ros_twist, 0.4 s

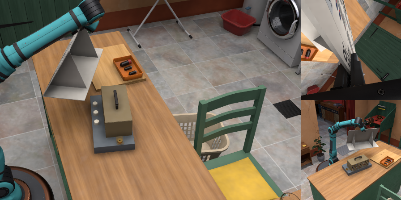R 612 54 461, 8 68 -73, -64 59 49, 3. Base. Camera -6 -1228 1312, 47 57 -67, 80 -60 5

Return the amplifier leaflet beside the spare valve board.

twist: {linear: {x: 0.041, y: 0.262, z: -0.020}, angular: {x: 0.00, y: 0.00, z: 0.48}}
gripper: {position: 0.000}
cmd_vel: {linear: {x: 0.000, y: 0.000}, angular: {z: 0.000}}
